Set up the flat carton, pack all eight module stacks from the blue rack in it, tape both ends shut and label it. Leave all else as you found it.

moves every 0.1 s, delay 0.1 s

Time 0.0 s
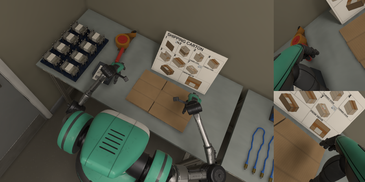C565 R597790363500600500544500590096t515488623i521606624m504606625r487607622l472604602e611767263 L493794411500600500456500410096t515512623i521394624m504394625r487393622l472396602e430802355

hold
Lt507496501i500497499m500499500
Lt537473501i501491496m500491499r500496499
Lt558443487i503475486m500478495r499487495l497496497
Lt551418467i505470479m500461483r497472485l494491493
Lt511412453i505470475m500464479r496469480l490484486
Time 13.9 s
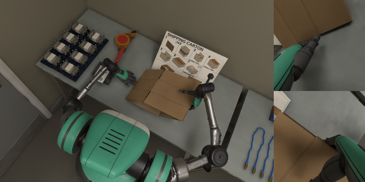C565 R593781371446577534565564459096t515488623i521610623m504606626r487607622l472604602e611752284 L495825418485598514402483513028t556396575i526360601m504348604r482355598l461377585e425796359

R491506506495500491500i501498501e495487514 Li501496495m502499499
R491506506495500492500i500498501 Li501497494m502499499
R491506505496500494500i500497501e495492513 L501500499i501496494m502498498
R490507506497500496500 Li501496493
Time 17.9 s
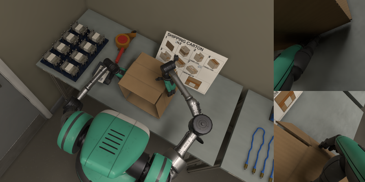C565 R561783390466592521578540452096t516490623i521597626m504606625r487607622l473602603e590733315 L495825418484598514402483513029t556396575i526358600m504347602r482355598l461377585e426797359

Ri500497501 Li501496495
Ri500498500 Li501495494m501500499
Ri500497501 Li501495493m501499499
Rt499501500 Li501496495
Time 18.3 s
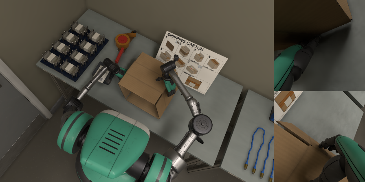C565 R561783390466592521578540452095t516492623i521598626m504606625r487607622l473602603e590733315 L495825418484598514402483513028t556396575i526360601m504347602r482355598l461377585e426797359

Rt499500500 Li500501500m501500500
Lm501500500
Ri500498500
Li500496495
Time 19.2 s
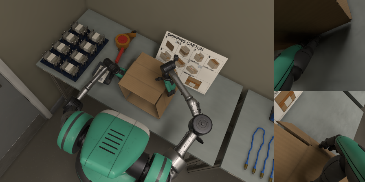C565 R561783390466592521578540452096t515489623i521598626m504606625r487607622l473602603e590733315 L495825418484598514402483513029t556396575i526358599m504347602r482355598l461377585e426797359

R500499500 Li500501500
R501496499e501494498 Li501496495
R503493498501500501500 Li501495493
R507492495i500498500e506490492 Li501495493
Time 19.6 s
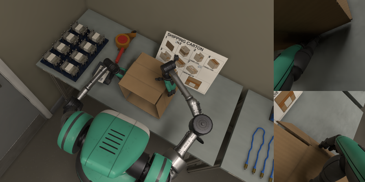C565 R561782390466592521578540452096t515488623i521598626m504606625r487607622l473602603e590732315 L495825418485598514402483513028t556396575i526361602m504347602r482355598l461377585e426797359

R511492494501500502500 Li501496493
R513495492 Li500500499
R513499492i500498501
R514499492 Li500497497
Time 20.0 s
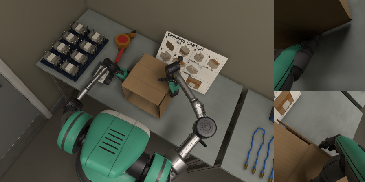C565 R565779388464591522577542452096t515488623i521597626m504606625r487607622l473602603e593730311 L495825418484598514402483513029t556396575i527358599m505346602r482355598l461377585e426797359

R514498492500500501500i500497501 Li500497497
R511498493i500496501 Li500497496
R508499495i500498500 Li500498497
R504499497
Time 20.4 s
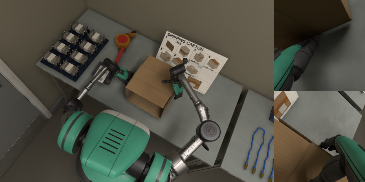C565 R571779385463590522577543452096t515488623i521596627m504606625r487607622l473602603e597730307 L495825418484598514402483513030t556396575i527357598m505346602r482355598l461377585e426797359

Li500499499
Lm500501500
Ri500499501
R499500500 Li500499498
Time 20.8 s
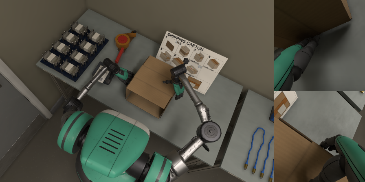C565 R572779384463590522577543452096t515488623i521595626m504606625r487607622l473602603e598730306 L495825418484598514402483513030t556396575i526357597m505346601r482355598l461377585e426797359

R496502502i500499500 Lm500499500
R491505505500500499500i500501499 Li501499498
R486507508i500503499 Lm500500501
R483507509500500499500 Li501500500
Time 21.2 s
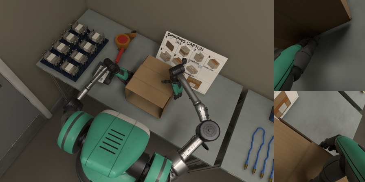C565 R570780385463590522577543452096t515488623i521597627m504606625r487607622l473602603e597730307 L495825418484598514402482513030t556396575i526357597m504346601r482355598l461377585e426797359

R482507510i499501499 Lm500501501
R482506511500500501500i499499500
R483507512i500498500 Lm500501500
R483507512501500502500i500495502
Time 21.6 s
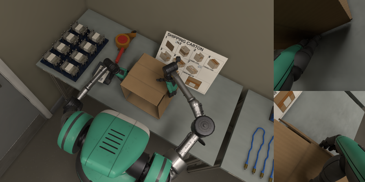C565 R562783390464591522577543452096t515488623i520602625m504606625r487607622l473602603e592731312 L495825418484598514402482513029t556396575i527358598m504346602r482355598l461377585e426797359

R483509511502500502500i500493502
R483509510502500502500 Lm500501501
R487508507502500502500i500496501
R490506505 Li500498498
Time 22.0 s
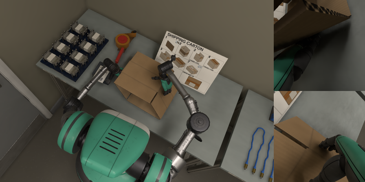C565 R555787394462589523576545453096t515488623i521600626m504606625r487607622l473602603e588733317 L495825418484598514402482513029t556396575i527358598m504346601r482355598l461377585e426797359

Re497498501 Lm500502502
Li500498498
Lm500502502
Lm500502502
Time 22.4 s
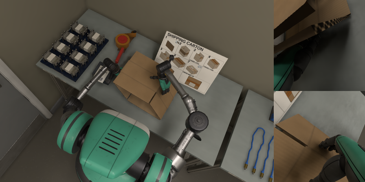C565 R554787395461589524575546453096t515488623i521600626m504606625r487607622l473602603e586733318 L495825419484598514402483513029t556396575i527356597m504348602r482355598l461377585e426796359

hold
Ri500498500
R504496498
R508493495
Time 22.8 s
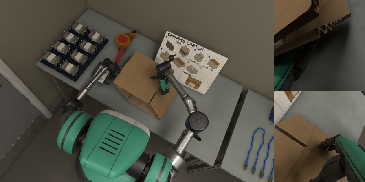C565 R554788395461589524575546453096t515488623i521599626m504606625r487607622l473602603e586733318 L495825418485598514402483513030t556396575i527356596m504348602r482355598l461377585e426796359

R513489492500500499500 Lm501501502
R517488489499500499500
R519489488i500500501 Lm501502503
R520491487i500504499 Li500501501m501500501
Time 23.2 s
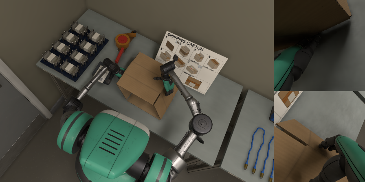C565 R559784392462589524576545453096t515488623i521598626m504606625r487607622l473602603e590731315 L495825418485598514402483513030t556396575i527356596m504348603r482355598l461377585e426796359

R520493487i500506498 Lm501499500
R520496487i500506498
R520499488500500501500i500505499 Lm501501502
R519500488 Lm501503503
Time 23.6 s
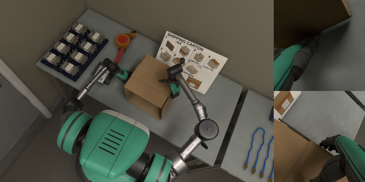C565 R568781386462589524576545453096t515488623i521604624m504606625r487607622l473602603e596731308 L495825418485598514402483513030t556396575i527357597m504347603r482355598l461377585e426796359

R516501489
R511501492 Lm501501501
R506501496500500500500 Lm501499498
Lm501498498
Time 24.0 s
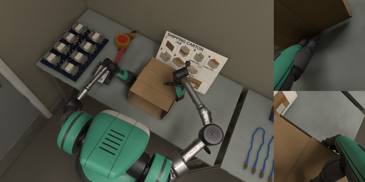C565 R574782382461589524575546453096t515488623i521606624m504606625r487607622l473602603e600731303 L495825418485598514402483513029t556396575i527357597m504348603r482355598l461377585e426796359

hold
Lm501499499
R500499499 Lm500499499
R504499497 Lm500500499
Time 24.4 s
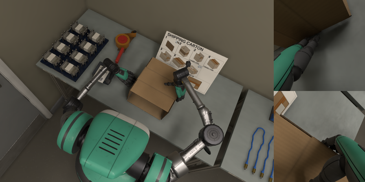C565 R574782382461589524575546453096t515488623i521606624m504606625r487607622l473602603e600731302 L495825418484598514402483513030t556396575i527357597m505345601r482355598l461377585e426796359

R509499495
R511498493 Lm500500499
R512497493 Lm500501501
R511497493
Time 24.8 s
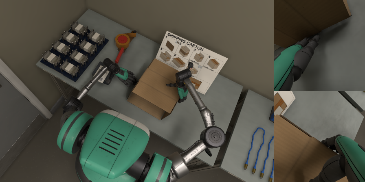C565 R578781380461589524575546453096t515488623i521606624m504606625r487607622l473602603e602731300 L495825418484598514402482513030t556396575i527357597m505345600r482355598l461377585e426796359

R511497494
R507498496
Lm500501502
hold
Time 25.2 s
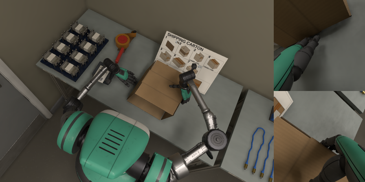C565 R581780378461589524575546453096t515488623i521606624m504606625r487607622l473602603e604731297 L495825418484598514402482513030t556396575i527357597m505346601r482355598l461377585e426796359

hold
L500499500
R500501500e500496498 L500496500m499502502
Re499494499 L500491500e497491502
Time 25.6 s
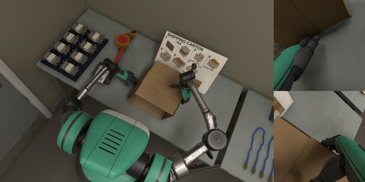C565 R581780378461589524575546453096t515488623i521606624m504606625r487607622l473602603e604731297 L495825418484598514402482513030t556396575i527357597m505346602r482355598l461377585e426796359

Re498492499 L499487500m499500500e495484501
Re497490498 L499484500m500499499e496479499
Re497488498 L500484499e498479498
Re497487498 L500481500e499477498
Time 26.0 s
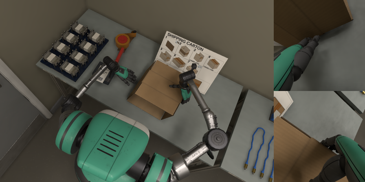C565 R581780378461589524575546453096t515488623i521606624m504606625r487607622l473602603e603728297 L495820418484598514402482513030t556396575i527357597m504347602r482355598l461377585e425791359

R500502500e496486499 L500480500e499475498
Re496486499 L500479500e498474498
Re496486499 L500479500e498475498
R500500499e497487499 L500480500e499476498
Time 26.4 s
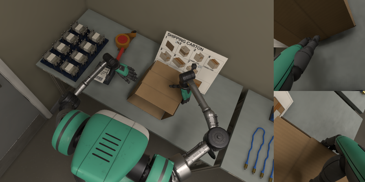C565 R581781378461589524575546453096t515488623i521606624m504606625r487607622l473602603e602722296 L495811418484598514402482513030t556396575i527357597m504347602r482355598l461377585e425780359

Re497487499 L500481500e499477497
Re497487499 L500483500e499478497
Re497488500 L500486499e499481498
R500499500e498491500 L500488499e499485498
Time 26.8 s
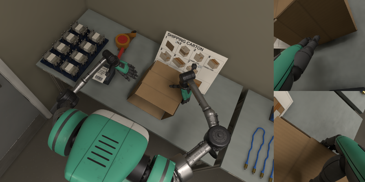C565 R581781378461589524575546453096t515488623i521606624m504606625r487607622l473602603e600717296 L495804418484598514402482513030t556396575i527357597m504347602r482355598l461377585e424770359

Re499494500 L500491500e499489499
hold
hold
hold
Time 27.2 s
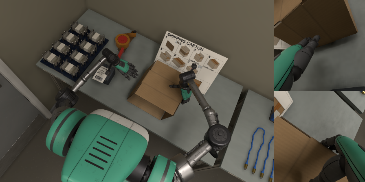C565 R581781378461589524575546453096t515488623i521606624m504606625r487607622l473602603e599714296 L495800418484598514402482513030t556396575i527357597m504347602r482355598l461377585e424765358

hold
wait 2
Li500500501
Lt513511506i499506507m500504503r500501501
Lt523538524i497514515m500514512r502507508l501502503
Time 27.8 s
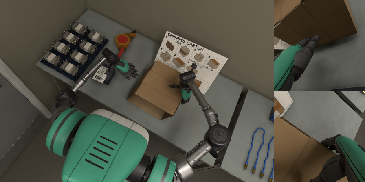C565 R581780378461589524575546453096t515488623i521606624m504606625r487607622l473602603e599714296 L495800418484598514402482513030t556396575i527356597m504347602r482355598l461377585e424766358

Lt510568541i495530523m500529519r503516514l504506507
Lt471589544i495530520m500534516r504523517l508512512
Lt441582528m500528511r503524515l509513512
Lt452550510i499511505m500516505r502515508
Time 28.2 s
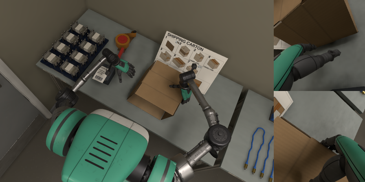C565 R581780378461589524575546453096t515488623i521606624m504606625r487607622l473602603e599714296 L495800418484598514402482513056t575443605i523377616m504368618r484366608l463381590e424766358

Lt471525498m500510502r501515506
Lt489510497r501509503l502505504
L499499500500499499500t494505498
L498497500499495499500
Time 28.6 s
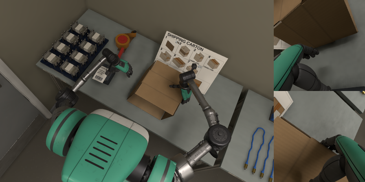C565 R581780378461589524575546453096t515488623i521606624m504606625r487607622l473602603e599714296 L495800418484598514402482513096t518510624i521394624m504393625r487391621l470393600e424766358

L498495501498491498500
L497494501497487497500
L497493502496484496500
L497492501496483495500
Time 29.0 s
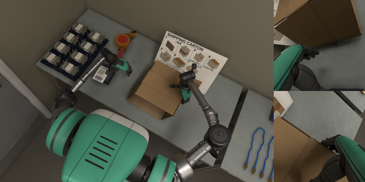C565 R581780378461589524575546453096t515488623i521606624m504606625r487607622l473602603e599714296 L494799418485598511401485505096t516512623i521394624m504394625r487393622l472396602e423766358

L498492501496483495500
L497493501496484496500
L497492501496484496500
L497493501496483496500
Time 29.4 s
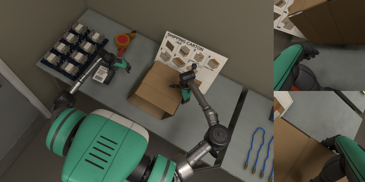C565 R581780378461589524575546453096t515488623i521606624m504606625r487607622l473602603e599714296 L493796419491600501403491479096t515513623i521394624m504394625r488393622l472396602e421768356

L498493501496483495500
L498493501496483495500
L498493501496484496500
L498493501496484496500
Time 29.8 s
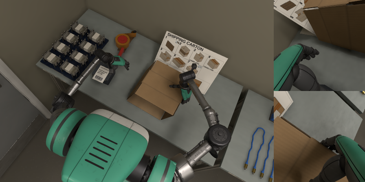C565 R581780378461589524575546453096t515488623i521606624m504606625r487607622l473602603e599714296 L492793419498600494410496456096t515513623i521394624m504394625r488393622l472396602e419769353

L499494501495484496500
L499494501496483496500
L498495500496483496500
L498495500496484496500
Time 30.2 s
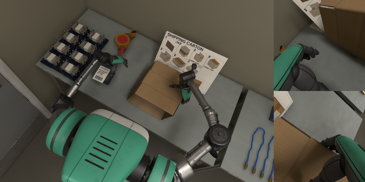C565 R581780378461589524575546453096t515488623i521606624m504606625r487607622l473602603e599714296 L492790419506599488423497436096t515513623i521394624m504394625r488393622l472396602e419771351

L499496501496484496500
L499496500496483496500
L499496500496483495500
L499497499496484495500
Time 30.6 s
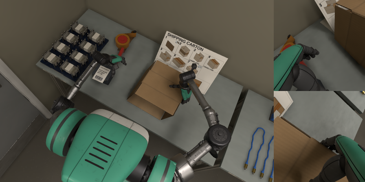C565 R581780378461589524575546453096t515488623i521606624m504606625r487607622l473602603e599714296 L492788419516598485440497420096t515513623i521394624m504394625r488393622l472396602e419773349

L499497500495484496500
L499496500494484497500
L500497500493485497500
L501497500492485498500
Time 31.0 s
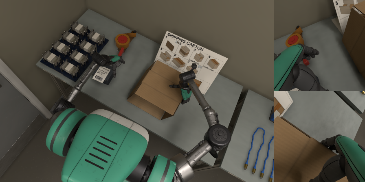C565 R581780378461589524575546453096t515488623i521606624m504606625r487607622l473602603e599714296 L492787419526595483461494408096t515513623i521394624m504394625r488393622l472396602e420775347

L502497500490486499500
R499500500 L504497500489486499500
L506496500490486498500
L507496500490486498500
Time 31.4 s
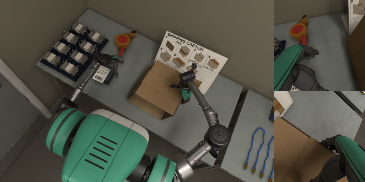C565 R581780378461589524575546453096t515488623i521606624m504606625r487607622l473602603e599714296 L493786419531592477478484404096t515513623i521394624m504394625r488393622l472396602e424776348

L508497499489486499500
R499499500 L509498499489486499500
R499499501i500499500 L510498499490487498500
L510498499490487498500
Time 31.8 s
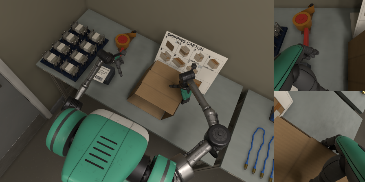C565 R581780378461589524575546453096t515488623i521606624m504606625r487607622l473602603e599714296 L497785419540587470499467405096t515513623i521394624m504394625r488393622l472396602e431775350

R499500501 L510498499490486499500
R498500500 L511498498489486499500
R498500500 L511499498489486498500
L511499499490486498500
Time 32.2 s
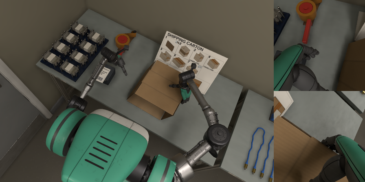C565 R581780378461589524575546453096t515488623i521606624m504606625r487607622l473602603e599714297 L501784418548581466517454413096t515513623i521394624m504394625r488393622l472396602e438774352

R498499501 L511500498490486499500
R497499501 L514500497488487499500
R496499502 L517501496487488499500e516490507
R494499503 L521501496487489500500e513487510
